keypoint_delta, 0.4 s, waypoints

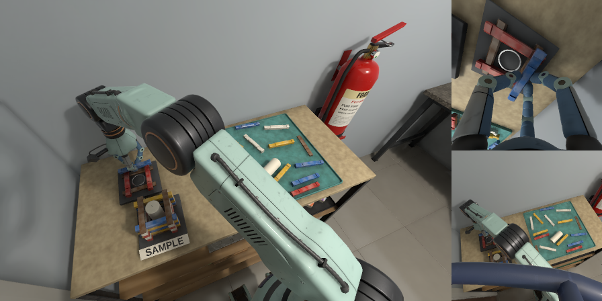R -324 580 412, 3 100 -6, -36 7 93, 15, tips 0 -19 147, 12 8 145, -9 8 145. Base. Head -22 51. Camera 1533, 0 77 63, 100 0 0

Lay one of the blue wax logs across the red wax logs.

R499504499494502513504500487t500508497i497496498m503495497 B500500500 E500500
